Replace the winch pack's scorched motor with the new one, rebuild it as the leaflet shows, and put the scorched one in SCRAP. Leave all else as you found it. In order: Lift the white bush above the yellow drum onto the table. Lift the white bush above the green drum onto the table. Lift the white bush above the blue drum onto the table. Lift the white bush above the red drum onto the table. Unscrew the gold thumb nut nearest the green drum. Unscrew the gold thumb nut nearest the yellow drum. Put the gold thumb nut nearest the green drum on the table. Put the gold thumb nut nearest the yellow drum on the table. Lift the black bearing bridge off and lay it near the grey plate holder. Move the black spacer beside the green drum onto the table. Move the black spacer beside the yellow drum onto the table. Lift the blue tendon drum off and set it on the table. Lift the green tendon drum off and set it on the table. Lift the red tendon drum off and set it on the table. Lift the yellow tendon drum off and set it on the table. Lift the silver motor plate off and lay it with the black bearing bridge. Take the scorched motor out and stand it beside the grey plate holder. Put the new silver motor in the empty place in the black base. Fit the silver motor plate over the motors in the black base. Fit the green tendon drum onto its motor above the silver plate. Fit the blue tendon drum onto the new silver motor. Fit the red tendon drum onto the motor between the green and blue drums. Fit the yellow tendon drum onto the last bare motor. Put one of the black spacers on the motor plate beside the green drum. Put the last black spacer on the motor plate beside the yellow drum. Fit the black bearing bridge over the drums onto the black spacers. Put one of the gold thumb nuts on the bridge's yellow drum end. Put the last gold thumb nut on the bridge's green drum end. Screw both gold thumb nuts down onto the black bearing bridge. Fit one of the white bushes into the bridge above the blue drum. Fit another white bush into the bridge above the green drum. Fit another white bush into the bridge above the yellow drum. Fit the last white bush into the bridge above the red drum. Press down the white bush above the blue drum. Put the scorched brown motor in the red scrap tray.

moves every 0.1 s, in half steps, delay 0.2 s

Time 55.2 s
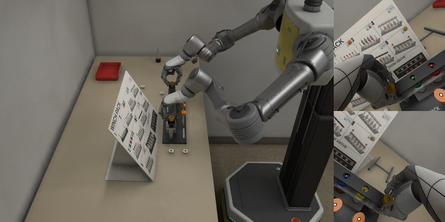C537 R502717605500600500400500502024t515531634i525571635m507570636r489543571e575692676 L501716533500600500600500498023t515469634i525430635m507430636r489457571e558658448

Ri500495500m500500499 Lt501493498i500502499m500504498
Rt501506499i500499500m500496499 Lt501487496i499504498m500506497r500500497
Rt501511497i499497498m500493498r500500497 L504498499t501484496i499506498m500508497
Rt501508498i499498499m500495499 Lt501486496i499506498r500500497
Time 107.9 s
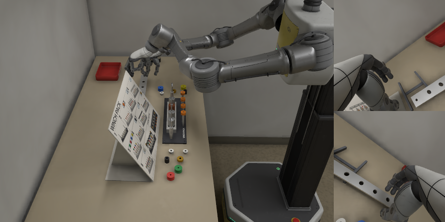C537 R473722638500600500400500506042t514522634i526579635m507580635r489543571e576689679 L464690587499600500600501496052t513483634i526415636m507415635r489457571e533648506

R532466431499502498500 L551510415499508498500
R532470431499502498500 L552530412499508498500
R532480431499502498500 L553538414499508498500
R534488428502504499500 L554540412499508498500e540522406
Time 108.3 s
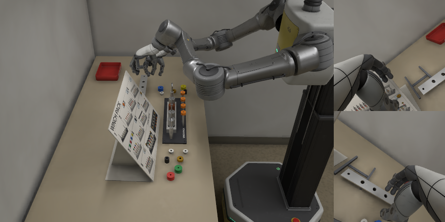C537 R480714624499600500400499508042t514522634i526580635m507580635r489543571e573691674 L473684572499600500600501491052t513483634i526415636m507415635r489457571e535647488

R536494428502504499500 L554540412499508498500e546518406
R536498428 L554538412499508498500e551516411
R534500428499502498500 L554538414499508496500
R534500428499504498500 L555540414499508498500
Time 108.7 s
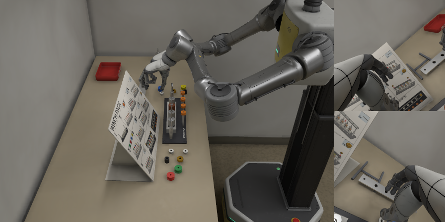C537 R487711608499600500401499511042t514522634i526580635m507580635r489543571e570694665 L484692553498600500599502485052t513483634i526415636m507415635r489457571e544652466

R534498428500504500500e486510450 L553540414499508498500
R534498428e486508450 L553538414499508498500
R534500430500502500500e487510448 L553536416499508498500
R535500432500504500500e490510444 L552536419499508498500
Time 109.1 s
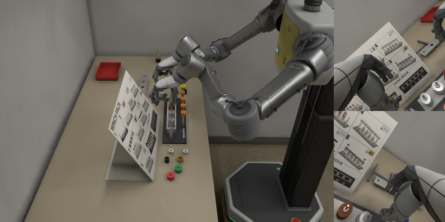C537 R494711592500600500401500514042t514522634i526580635m507580635r489543571e568697654 L495701534499600500598501479052t513483634i526415636m507415635r489457571e558655447

R526498447 L543530432499508498500
R517498466 L532522451
R510500485 L518512476500502500500
L507502496
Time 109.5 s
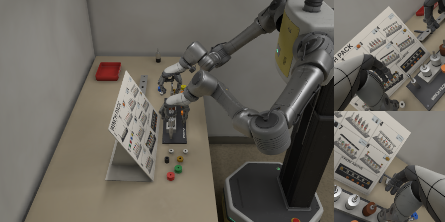C537 R501711578499600500401499516042t514522634i526580635m507580635r489543571e566699644 L506708517499600500596500473052t513483634i526415636m507415635r489457571e574653432

L502498501
hold
hold
hold
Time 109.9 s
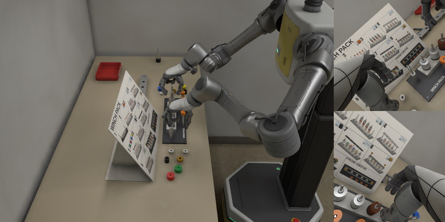C537 R502712576500600500401500515042t514522634i526580635m507580635r489543571e566699642 L508710513499600500596501472052t513483634i526415636m507415635r489457571e578653429

R503498503 L501498504
L502498506
R501500504500502500500
hold
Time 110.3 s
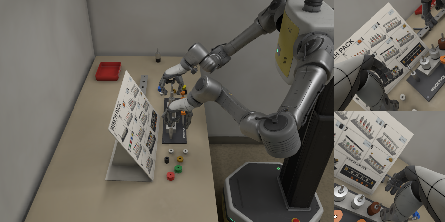C537 R502712576500600500401500515042t514522634i526580635m507580635r489543571e566700642 L508710513500600500596500472052t513483634i526415636m507415635r489457571e578653429

R502498501
hold
R503506503
R503520503
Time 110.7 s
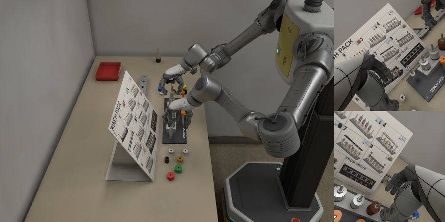C537 R502712576500600500401500516042t514522634i526580635m507580635r489543571e566700642 L508710513500600500596500472052t513483634i526415636m507415635r489457571e578653429

R502534501
R502544501
R502550501
R502552501e515512510
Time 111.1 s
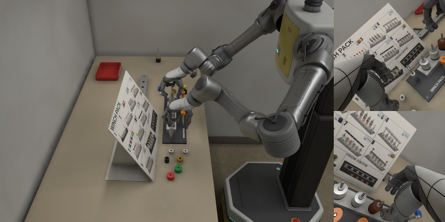C537 R502717576500600501401500516042t514522634i526580635m507580635r489543571e568701642 L508710513500600500596500472052t513483634i526415636m507415635r489457571e578653429

R502548501t501504500i500497500m500496500
R503538503t501506500i500496500m500495500
R502524501498498501500i500496500m500495500
R502512501t501505500i500496500m500495500
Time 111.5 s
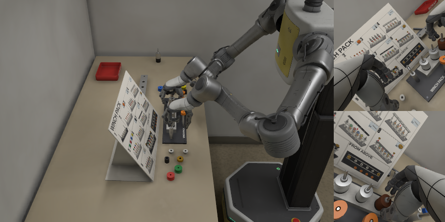C537 R502728576500600501401500516039t514523634i526578635m507578635r489543571e571704644 L508710513500600500596500472052t513483634i526415636m507415635r489457571e578653429

Rt501504500i500496500m500495500
Rt501504500i500496500m500495500
Rt500499500i500496500m500499500
Ri500496500
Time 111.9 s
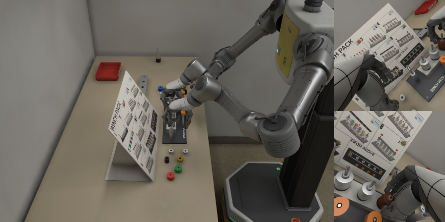C537 R502731576500600500401500515028t515529634i526573635m507573636r489543571e573705644 L508710513500600500596500472052t513483634i526415636m507415635r489457571e578653429

Rt501508498i499498499m500495498r500500499
Rt501516496i499495498m500491497r500500497
Rt501516496i499494498
Rt501514496r500500497
Rt501514496r500500497
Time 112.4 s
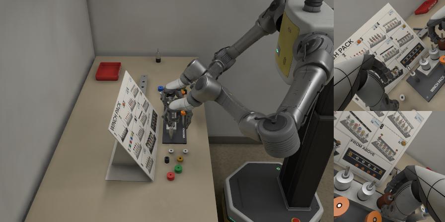C537 R502731576500600500401500515025t515530634i526571635m507572635r489543570e573705644 L508710513500600500596500472052t513483634i526415636m507415635r489457571e578653429

Rt501514497m499492497r500500497
Rt501514497r500500497
R502492501t501514497r500501497
R502480501t501514496r500501497
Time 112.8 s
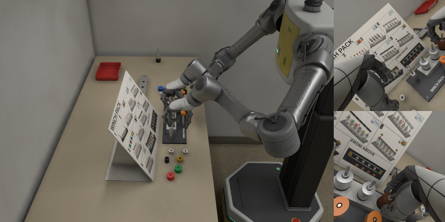C537 R502731576500600500401500515025t515530634i526571635m507572635r489543566e573705644 L508710513500600500596500472052t513483634i526415636m507415635r489457571e578653429

R501466502t500514496r500501497
R501452502t500514496r500501497
R502454501t501516495i498493498m500491496
R502474501t501518495i498492498m500490496r500501499
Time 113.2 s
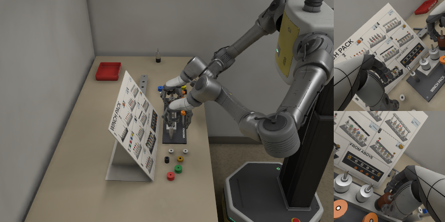C537 R502726576500600500401500515024t515531634i526571635m506572635r489545562e572705644 L508710513500600500596500472052t513483634i526415636m507415635r489457571e578653429

Rt501520494i498491498m500489496r499502499
Rt501520494
Rt501520494
Rt500520494
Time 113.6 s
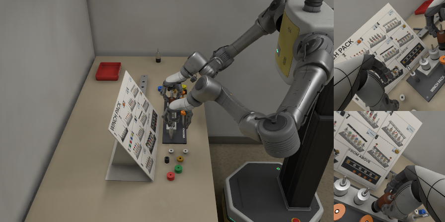C537 R502722576500600500401500515024t515531634i525571635m507572635r489546560e570703643 L508710513500600500596500472052t513483634i526415636m507415635r489457571e578653429

R501494504t500520494
R491478511t500520494
R475462522500498500500t500520494e477474515
R453464540500492500500t500520494
R433478557500490500500t500520494
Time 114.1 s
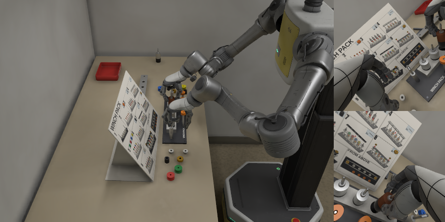C537 R501720576500600500401500515024t515531634i525571635m507572635r488547560e569702643 L508710513500600500596500472052t513483634i526415636m507415635r489457571e578653429

R423494566500490500500t500520494
R418504569500488500500t500520494
R420510569499488502500t500520494i499491497 L502498501
R420512569499488502500t499520494e485466533
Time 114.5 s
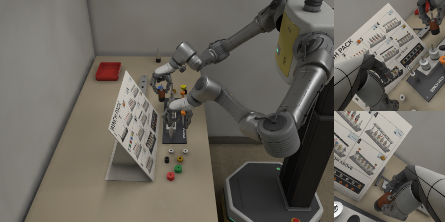C537 R487716587501600500400501509024t515531634i525571635m507572635r488547560e564695651 L508710514500600500596500472052t513483634i526415636m507415635r489457571e578653429

R420512569499488502500t499520494e481464528
R420512569499488502500t499520494e478466519
R419512567499488502500t499520494e477466508
R418512569499490502500t499520494e473462499
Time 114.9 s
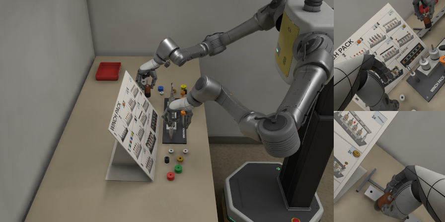C537 R469719601501600500400501499024t515531634i526571635m507572635r488547560e561688658 L508710514500600500596500472052t513483634i526415636m507415635r489457571e578653429

R420514569501490502500t499520494
R423518566501488504500t499520494
R435530556499490504500t499520494
R448542544499494502500t499520494 L502498501
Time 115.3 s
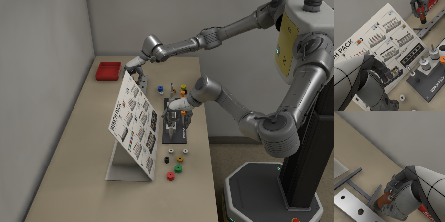C537 R451723616502600500400502491024t515531634i526571635m507572635r488547560e555679658 L508710514500600500596500472052t513483634i526415636m507415635r489457571e578653429

R474538526t499520494
R494526510501498504500t499515496i499494499m500492497
R503514503t499505499i500498500m500497499
R504504501t500499500i500501500m500501500
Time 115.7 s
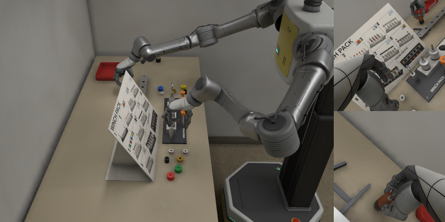C537 R439731625501600499401501485024t515531634i526571635m507572635r488547560e549674652 L508710514500600500596500472052t513483634i526415636m507415635r489457571e578653429

hold
Ri500501500m500501500
Rt500499500i500501500m500501500
Rt500497500i500503500m500503500
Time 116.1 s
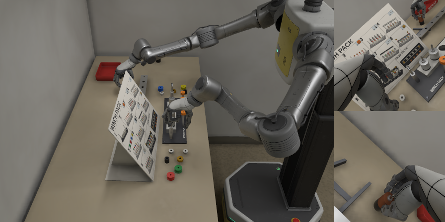C537 R439733625500600500401500484027t515529634i526572635m507573636r488547560e550675651 L508710514500600500596500472052t513483634i526415636m507415635r489457571e578653429

Rt499493500i500507500m500506500r500498503
Rt498490500i500510500m500509500r500499505
Rt499491500i500509500m500508500r501499506
Rr501499506
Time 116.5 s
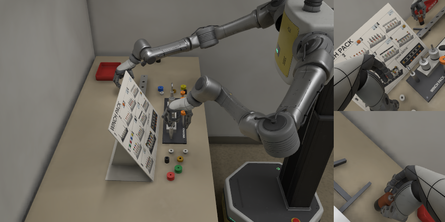C537 R439733625500600500401500485033t515526634i526575635m507576636r488547560e550676651 L508710514500600500596500472052t513483634i526415636m507415635r489457571e578653429

Rr500499505
R502496501r500498504
R502484501r500499503
R504466501
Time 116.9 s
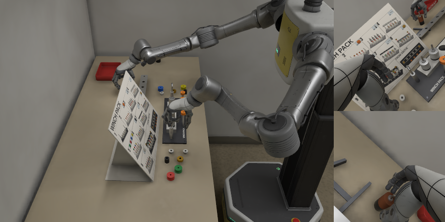C537 R439733625500600500401500485050t513517634i526584635m507584636r489545568e550676651 L508710514500600500596500472052t513483634i526415636m507415635r489457571e578653429

R504440501
R507424510t500502500i499499500m500498500
R521444544t500501500m500499500
R540474582t500507499i499497500m500497499e527496573
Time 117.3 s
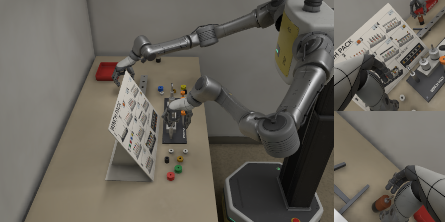C537 R439726625500600500401500485051t513517634i526584635m507584636r489544571e550674654 L508710514500600500596500472052t513483634i526415636m507415635r489457571e578653429

R547492601t500501500i500499500m500498500
R549498605m500499500
R548500605t500507499i500496500m500496499r500500499
R548500603t500501500i500499500m500499500r500500501
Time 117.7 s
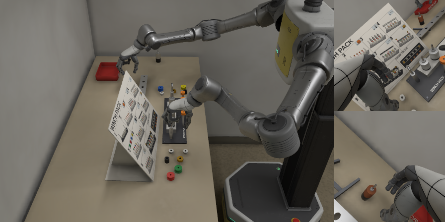C537 R446718640499600500401499485044t514521634i525582635m507582635r489544571e556673669 L508710514500600500596500472052t513483634i526415636m507415635r489457571e578653429

R550500602t500503500i500499500m500498500r500499500
R549500600t499497500m500501500r500500501
R547498601t500498500
R547498601m500501500
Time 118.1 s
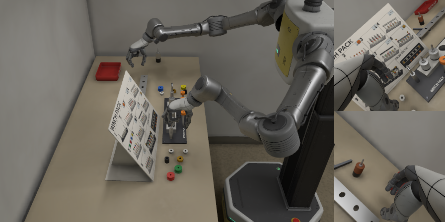C537 R456719662499600500401499484041t514523634i525581635m507580635r489544571e568673685 L508710514500600500596500472052t513483634i526415636m507415635r489457571e578653429

R547498601
R549498600e542478544
R549498600e541476540
R547498601e535478534
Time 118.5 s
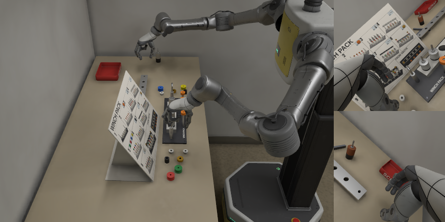C537 R466719684500600500401500484043t514521634i525581635m507580635r489544572e579671697 L508710514500600500596500472052t513483634i526415636m507415635r489457571e578653429

R547498599e533480528
R546498597e528480525
R540498582
R530496562
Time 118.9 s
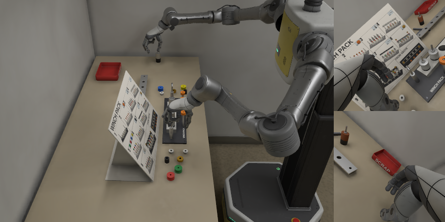C537 R476719707500600500401500484043t514521634i525581635m507580635r489544572e589666705 L508710514500600500596500472052t513483634i526415636m507415635r489457571e578653429

R518498532
hold
R501496498
hold
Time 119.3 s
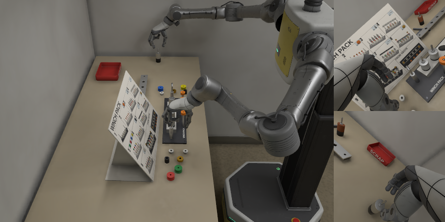C537 R482719721500600500401500484043t514521634i525581635m507580635r489544572e593663709 L508710514500600500596500472052t513483634i526415636m507415635r489457571e578653429

hold
hold
hold
R503496495
hold
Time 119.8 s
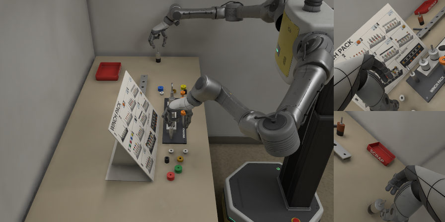C537 R482719721500600500401500484043t514521634i525581635m507580635r489544572e593663709 L508710514500600500596500472052t513483634i526415636m507415635r489457571e578653429

hold
R502498499
hold
R500506500
R498520501
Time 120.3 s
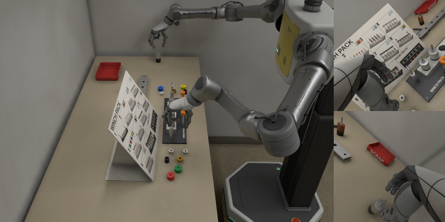C537 R482719720500600500401500484043t514521634i525581635m507580635r489544572e593663709 L508710514500600500596500472052t513483634i526415636m507415635r489457571e578653429

R498534501
R501544502
R502548499t500503500i500497500m500497500
R502544499t501504500i500496500m500495500
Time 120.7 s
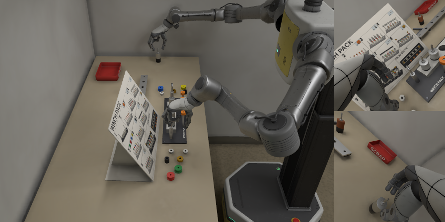C537 R482725721500600500401500484043t514521634i525581635m507580635r489544572e592665707 L508710514500600500596500472052t513483634i526415636m507415635r489457571e578653429

R503530497i500496500
R503510497t501504500i500496500m500495500
Ri500496500m500495500
Rt500503500i500496500m500495500
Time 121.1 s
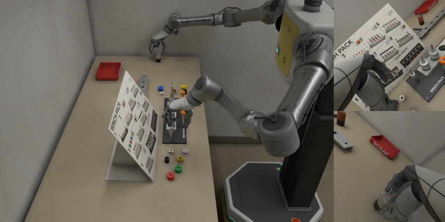C537 R482733721500600500401500484035t514525634i525577635m507576635r489544572e590669705 L508710514500600500596500472052t513483634i526415636m507415635r489457571e578653429

Rt500503500i500496500m500495500
Rt500503500i500496500m500501500
Rt500499500i500496500m500501500
Rt500501500i501500500m500498499
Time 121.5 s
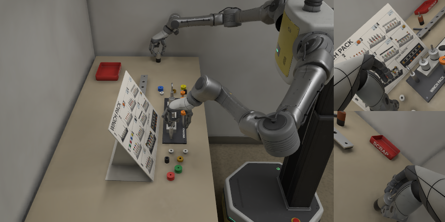C537 R482733721500600500401500484028t515528634i525572635m507571636r489544572e590669705 L508710514500600500596500472052t513483634i526415636m507415635r489457571e578653429

Rt501508498i500497499m500494498r500500498
Rt501516496i499494498m500491497r500500497
Rt501515496r500500497
Rt501514497r500500497
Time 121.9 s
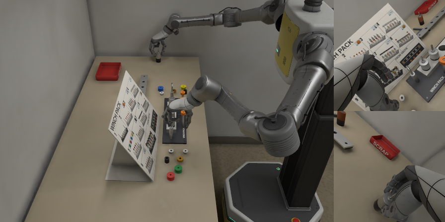C537 R482733721500600500401500484026t515529634i526571635m507571635r489544571e590669705 L508710514500600500596500472052t513483634i526415636m507415635r489457571e578653429

Rt501513497i499493499r500500497
R501486498t501513497r500500497
R501468498t501513497i499493498r500500497
R506454476500502500500t501515496m500492497r500501497
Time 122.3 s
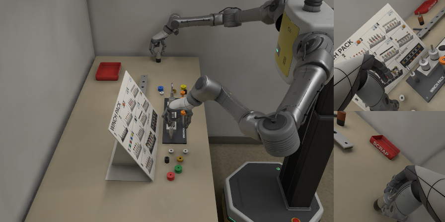C537 R482733721500600500401500484025t515529634i526571635m507571635r489544567e590669705 L508710514500600500596500472052t513483634i526415636m507415635r489457571e578653429

R512452434500504500500t501516496r500501497
R516460404500506500500t501518495i499492498m499491497r500501497
R516464394500506500500t502520494i498491497m499490496
R515468392500506500500t502520494r500501498
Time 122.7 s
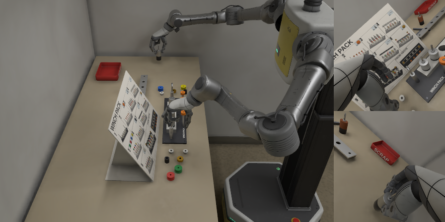C537 R483725712500600500401500487025t515529634i526570635m507570635r489545563e594667708 L508710514500600500596500472052t513483634i526415636m507415635r489457571e578653429

R515472392500506500500t502521494i498489497m500489496
R517472391498506501500t502520494r500501499
R517470391498506499500t502520494
R517470393499506498500t502521494
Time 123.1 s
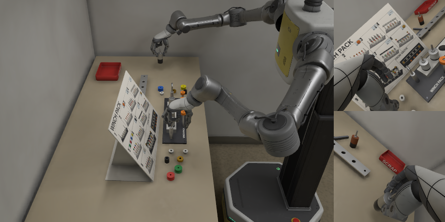C537 R486719688500600501400500492024t515530634i525570635m506570635r489546561e598670708 L508710514500600500596500472052t513483634i526415636m507415635r489457571e578653429

R516470394500506500500t502521494
R516470394500506500500t502521494
R516470394499506498500t501521494
R516470394499506498500t501521494
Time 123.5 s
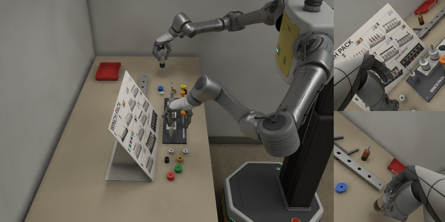C537 R489713665499600501400499497024t515530634i525570635m507570635r489546560e595675704 L508710514500600500596500472052t513483634i526415636m507415635r489457571e578653430

R515470392500506500500t501521494e449516458
R516470394500506500500t501521494
R516470394499506498500t501521494
R516470394499506498500t501521494
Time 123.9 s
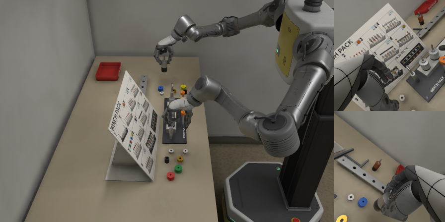C537 R492707642499600501400499503024t515530634i525570635m507570635r489546560e587680696 L508710514500600500596500472052t513483634i526415636m507415635r489457571e578653430

R517470393500504500500t501521494
R517472393500506500500t501521494
R517472393500506500500t501521494
R516484394499506498500t501521494e446506420
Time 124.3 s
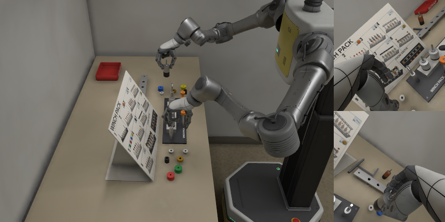C537 R496701618500600501400499507024t515530634i526570635m507570635r489546560e574684683 L508710514500600500596500472052t513483634i526415636m507415635r489457571e578653430

R516504396499506498500t501521494e456510419
R517522398500506500500t501521494e470520417
R516536402500504500500t501521494e481526420
R514556417498504501500t501521494e493528433
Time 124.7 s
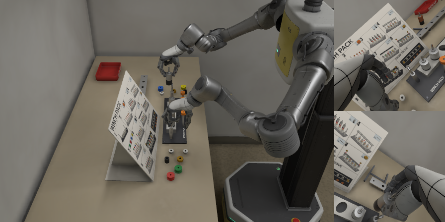C537 R499700595500600500401500512024t515530634i526570635m507570635r489546560e563686665 L508710514500600500596500472052t513483634i526415636m507415635r489457571e578653430

R511578437498504501500t501521494e510534454
R509582460t501521494e518532470
R508572477t501521494e520528484
R506550490t501521494e514518492
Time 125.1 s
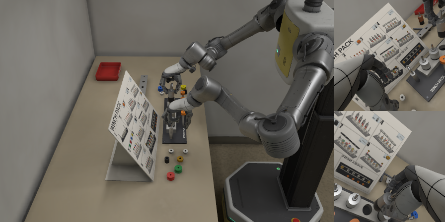C537 R501714578501600500401500516024t515530634i526570635m507570635r489546560e561692651 L508710513500600500596500472052t513483634i526415636m507415635r489457571e578653429

R503522497498502501500t501521494e507508496
Rt501521494
Rt501521494m500490497
Rt501521494
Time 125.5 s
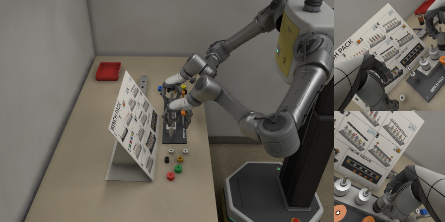C537 R502723575500600500401500516024t515530634i526570635m507570635r489546560e565697648 L508710514500600500596500472052t513483634i526415636m507415635r489457571e578653429

Rt501521494
Rt501521494m500489496
R502498506t501521494
Rt501521494
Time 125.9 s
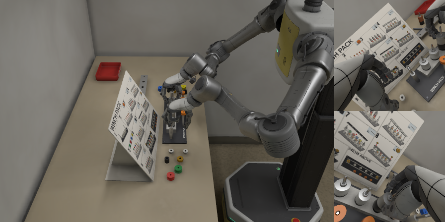C537 R502723575500600500401500516024t515530634i526570635m507570636r489546560e565697648 L508710514500600500596500472052t513483634i526415636m507415635r489457571e578653429

Rt501521494
Rt501521494
Rt501521494
R503496503501500502500t501521494
R507500504501500510500t501521494
R514504504502500520500t501521494
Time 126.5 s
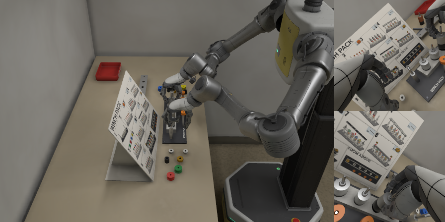C537 R501724576500600500401500516024t515530634i526570635m507570636r489546560e565697649 L508710514500600500596500472052t513483634i526415636m507415635r489457571e578653429

R512506505501500516500t501521494
R507506504t501521494
R505504503t501521494
R504502501499500496500t501521494
